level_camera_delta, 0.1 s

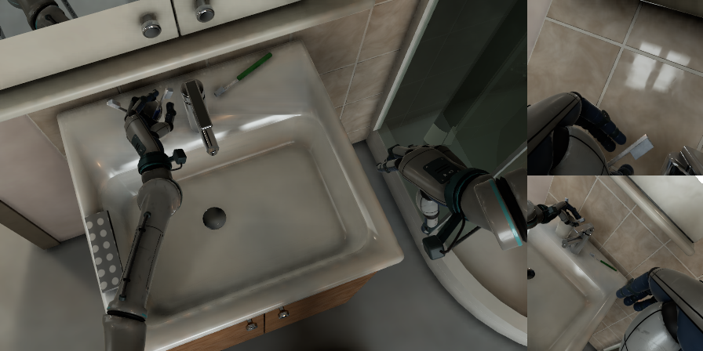R 214 750 267, 0 100 0, -48 0 88, 93, tips 15 -10 122, 21 103 119, 4 105 123, -13 105 119, -28 101 98. L -215 966 550, 33 33 88, 85 31 -43, 23, tips 15 -29 121, 24 -66 122, 6 -67 122, -9 -31 77, -18 -32 69. Camera 1950, 0 93 37, 100 0 0

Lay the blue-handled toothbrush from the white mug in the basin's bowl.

R500500500 L500500500500500500495t500497500i500502500m500503500r500500499l500500500
